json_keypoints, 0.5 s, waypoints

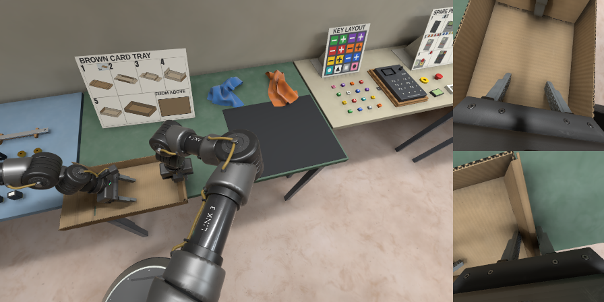R 513 -252 802, 0 1 -100, 12 -99 -1, 33. L 486 -66 798, 6 -56 -83, -99 -10 0, 69. Base. Camera 185 -362 1606, 47 -9 -88, -12 -99 4
{"right": {"points": [513.8, -252.2, 921.6, 510.3, -225.3, 801.8, 516.7, -277.7, 801.4]}, "left": {"points": [478.5, 1.0, 897.6, 441.2, -70.7, 798.2, 530.1, -61.3, 798.3]}, "base": [0.0, 0.0, 0.000]}

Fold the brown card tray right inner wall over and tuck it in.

{"right": {"points": [515.0, -252.4, 920.2, 511.4, -228.3, 800.2, 517.4, -276.7, 800.2]}, "left": {"points": [478.2, -0.9, 891.9, 440.5, -71.0, 791.6, 529.6, -60.7, 791.0]}, "base": [-0.2, 0.0, 0.000]}
